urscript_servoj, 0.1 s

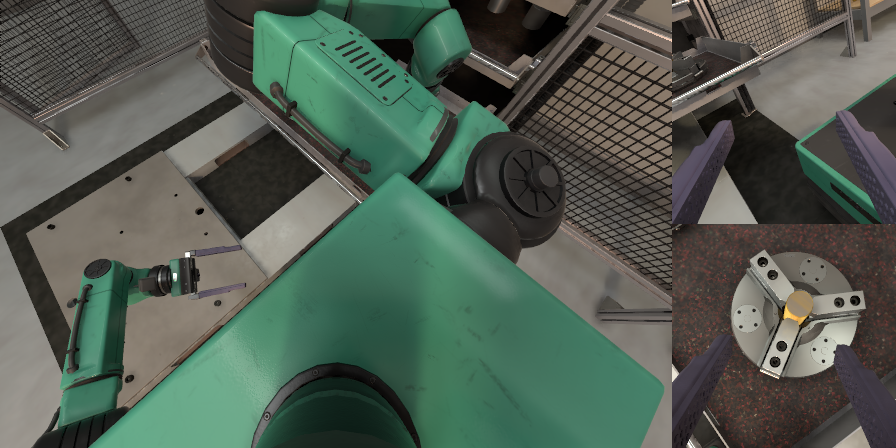R joints 106 -15 107 117 -74 -60 112, 318 -482 199, 34 -29 -89, -64 -77 0, 80. L joints 25 32 -38 71 118 -98 65, 322 63 80, -50 -85 -18, -82 53 -20, 80. Torso joints 438. Camera 76 -36 627, 27 -25 -93, -69 -72 -1
servoj([1.8546, -0.2686, 1.8594, 2.0380, -1.2894, -1.0456, 1.9528]) # right
rq_move(0) # right
servoj([0.4444, 0.5500, -0.6676, 1.2402, 2.0623, -1.7188, 1.1357]) # left
rq_move(0) # left
set_torso([0.438])

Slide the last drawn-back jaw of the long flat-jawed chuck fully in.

servoj([1.8614, -0.2720, 1.8457, 2.0312, -1.3049, -1.0454, 1.9763]) # right
servoj([0.4444, 0.5498, -0.6678, 1.2410, 2.0619, -1.7180, 1.1363]) # left
